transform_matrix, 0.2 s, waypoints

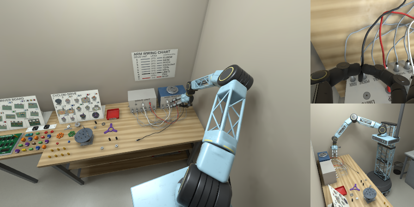R 777 -364 126, 13 9 -99, 35 93 13, 0, tips 0 -14 158, 30 126 156, 0 9 160, -30 126 155. Base. Camera 17 177 1075, 67 -22 -71, -31 -95 0
matrix: -0.929 0.346 0.130 0.777 0.359 0.929 0.092 -0.364 -0.089 0.132 -0.987 0.126; gripper: 0.000; thumb: 0.000 -0.014 0.158; index: 0.030 0.126 0.156; middle: 0.000 0.009 0.160; ring: -0.030 0.126 0.155
base: 0.000 0.000 0.000

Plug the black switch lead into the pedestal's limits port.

matrix: -0.970 0.206 0.126 0.792 0.221 0.968 0.117 -0.366 -0.098 0.142 -0.985 0.122; thumb: 0.000 -0.012 0.156; middle: 0.000 0.005 0.157
